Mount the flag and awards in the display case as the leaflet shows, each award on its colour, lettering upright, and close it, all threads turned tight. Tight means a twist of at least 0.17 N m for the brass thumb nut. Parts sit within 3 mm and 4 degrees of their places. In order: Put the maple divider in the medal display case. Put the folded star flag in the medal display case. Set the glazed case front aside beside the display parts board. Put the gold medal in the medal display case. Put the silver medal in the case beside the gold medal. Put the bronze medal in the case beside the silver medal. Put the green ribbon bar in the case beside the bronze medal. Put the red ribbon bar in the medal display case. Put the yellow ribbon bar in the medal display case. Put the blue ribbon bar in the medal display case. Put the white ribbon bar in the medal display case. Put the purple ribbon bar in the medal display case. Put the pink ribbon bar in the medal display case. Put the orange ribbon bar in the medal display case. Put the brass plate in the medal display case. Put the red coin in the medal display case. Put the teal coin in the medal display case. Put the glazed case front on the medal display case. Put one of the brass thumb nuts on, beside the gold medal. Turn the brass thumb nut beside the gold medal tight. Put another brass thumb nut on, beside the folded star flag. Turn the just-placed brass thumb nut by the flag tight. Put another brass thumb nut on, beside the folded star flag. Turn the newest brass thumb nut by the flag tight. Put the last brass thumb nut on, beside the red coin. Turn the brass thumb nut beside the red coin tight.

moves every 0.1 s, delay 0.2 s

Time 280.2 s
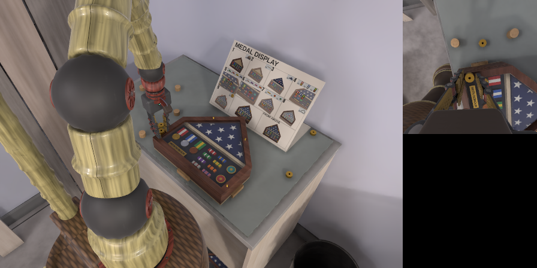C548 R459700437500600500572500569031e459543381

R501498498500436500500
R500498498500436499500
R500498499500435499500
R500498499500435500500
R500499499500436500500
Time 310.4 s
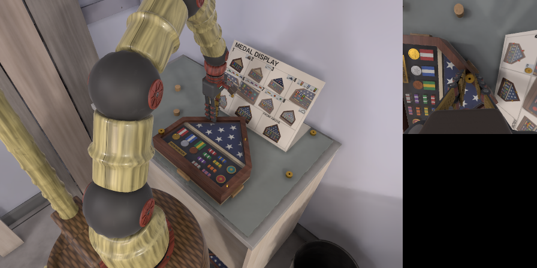C548 R510700458500600500570500571023e485554389

R499498497501565501500
R499498498500564501500
R499498498500564501500
R499498498500564501500
R499498498500565501500
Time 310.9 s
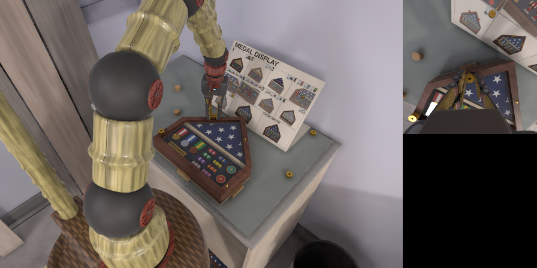C548 R510700458501600500595500467023e485554389

R499498498500565501500
R499498498501565501500
R499498498501564501500
R499498499501564501500
R499498499500564501500
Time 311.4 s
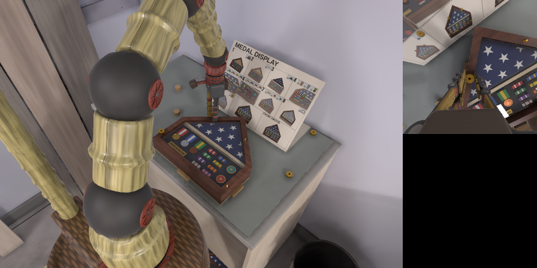C548 R510700457501600500511500401023e485555389

R499498499500565501500
R499498499501565500500
R499498499501565500500
R500498499501564501500
R500498499500551501510
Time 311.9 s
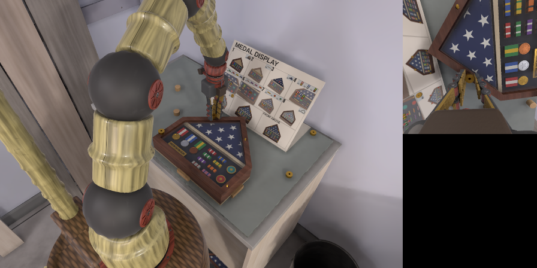C548 R510700457500600500422500438023e485555389

R500497499500527500509
R500497499500508500500
hold
hold
hold
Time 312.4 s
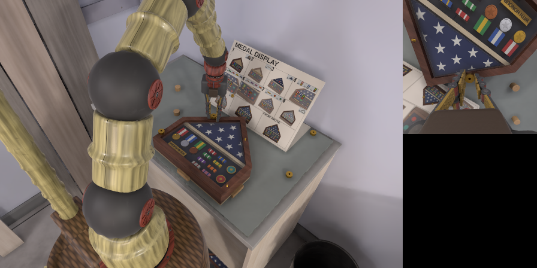C548 R510700457500600500401500513023e485555389

hold
R500499498
R500499498500487500500
R500499498500463500500
R500498498500444500500
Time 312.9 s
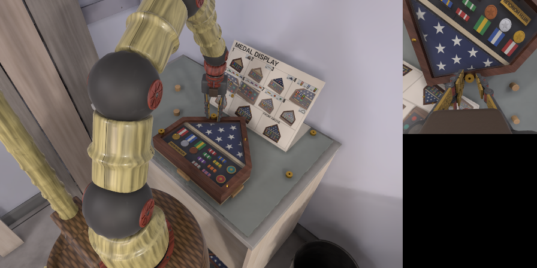C548 R510700458500600500401500513032e485555389

R500498498500437500500
R500498499500435500500
R500498499500435500500
R500498499500436499500
R500498498500436499500
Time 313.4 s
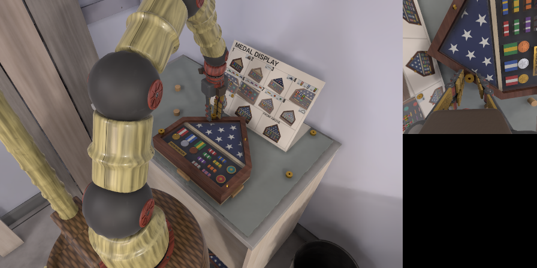C548 R510700457500600500420500440032e486555389

R500498498500435500500
R500498499500435500500
R501498499500436500500
R500498498500436500500
R500498498500436500500
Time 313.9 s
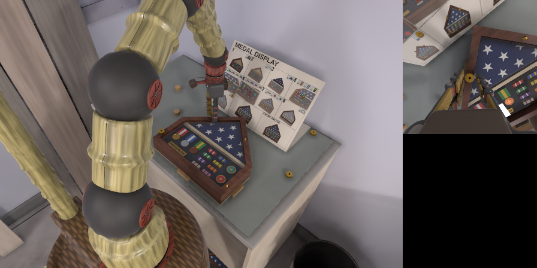C548 R510700457500600500531500405032e485555389

R500498498500435499500
R500498499500435499500
R500498499500436499500
R500498499500436500500
R500499498500436500500
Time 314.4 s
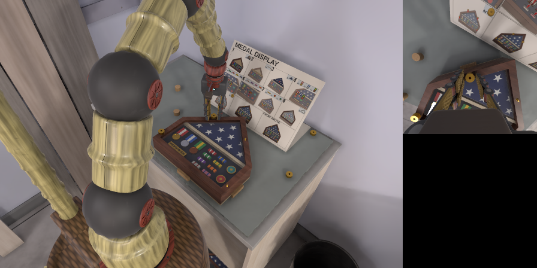C548 R510700457500600500599500487032e485554389

R500498499500435500500
R500498499500435499500
R500498499500436499500
R500499498500436499500
R500498498500436500500
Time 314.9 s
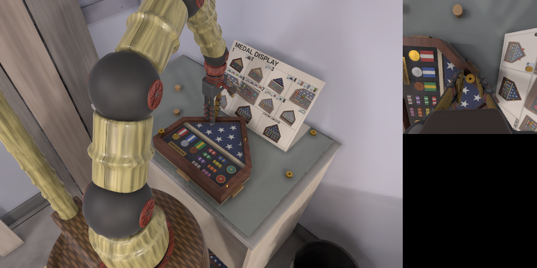C548 R510700458500600500555500584032e485555389

R500498498500435500500
R500498499500435500500
R500498499500436499500
R500498499500449499500
R500498498500473500500
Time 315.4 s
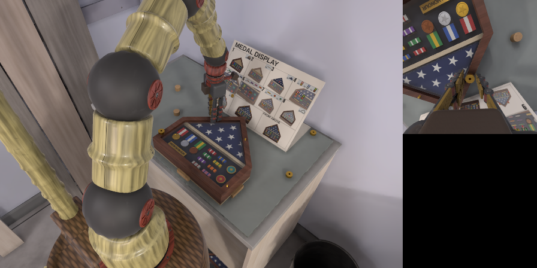C548 R510700457500600500448500586032e486555389

hold
hold
hold
R500498499500500500487
hold
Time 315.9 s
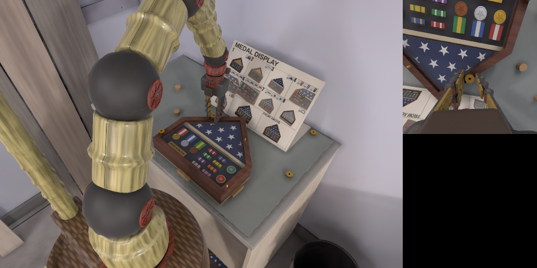C548 R510700457500600500416500554032e485555389

hold
hold
hold
hold
hold
R500498498500500500495
